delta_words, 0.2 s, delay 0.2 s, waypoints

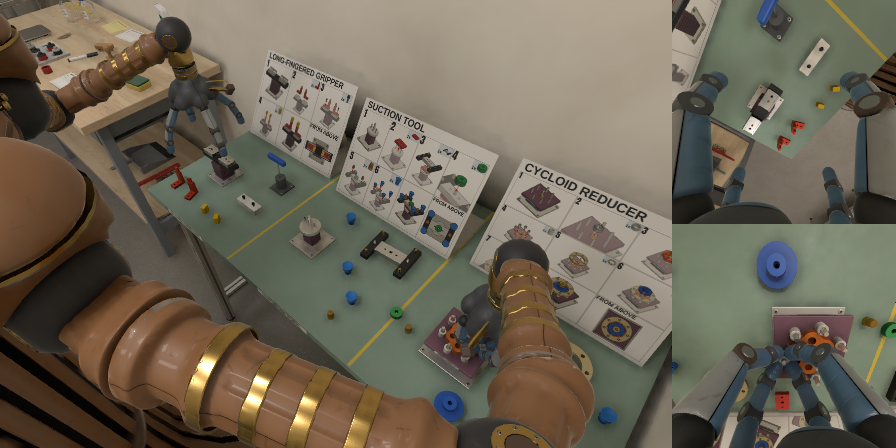R 261 823 403, 0 100 0, -2 0 100, 10, tips 0 -14 179, 15 0 178, 0 15 179, -15 -1 179. L -416 685 1018, 0 100 0, 59 0 -81, 195, tips 0 110 179, 110 0 179, 0 -110 179, -110 0 179. Base. Camera 900, -4 73 68, 100 6 0

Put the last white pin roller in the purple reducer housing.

R down 2 near 1 cw 1 close 10t500499500i499500500m500499500r501500500 L right 1 near 1 tipaway 0 B500500500
